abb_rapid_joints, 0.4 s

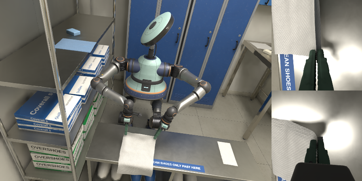R joints 82 28 -94 93 -108 78 -23, 493 -104 546, 19 1 -98, -98 -1 -19, 2. L joints 100 35 -121 96 -82 42 -35, 499 103 550, 19 -33 -92, -98 -1 -20, 3. Torso joints 21. Camera 1379 -42 1541, -82 -2 -58, -10 99 9
T_ROB_R: MoveAbsJ [81.7,28.4,-93.5,93.2,-107.6,78.3,-23.3], vmax, fine, tool0;
T_ROB_R: g_MoveTo 2.2;
T_ROB_L: MoveAbsJ [100.1,34.8,-120.7,95.8,-82.0,42.0,-34.8], vmax, fine, tool0;
T_ROB_L: g_MoveTo 2.5;
Set_torso [20.7];

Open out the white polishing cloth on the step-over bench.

T_ROB_R: MoveAbsJ [76.2,28.8,-95.4,94.8,-104.4,78.4,-22.3], vmax, fine, tool0;
T_ROB_R: g_MoveTo 0.0;
T_ROB_L: MoveAbsJ [94.1,34.9,-121.7,96.9,-78.4,43.0,-36.2], vmax, fine, tool0;
T_ROB_L: g_MoveTo 5.8;
Set_torso [22.6];
